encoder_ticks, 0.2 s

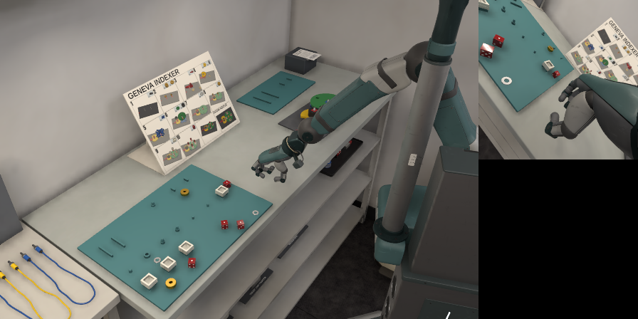R joints -81 23 117 2 -1, 131 530 51, 1 0 -100, 15 99 0, 17, tips 17 25 106, 17 69 107, 6 43 74. Torso joints 592. Base. Camera -959 338 960, 77 21 -60, 25 -97 -1
1129,2315,3384,2073,2035,17,17,25,106,17,69,107,6,43,74,592,0,0,2048

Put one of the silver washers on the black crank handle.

1060,2332,3378,2059,2045,17,17,24,106,17,69,108,6,43,75,592,0,0,2048
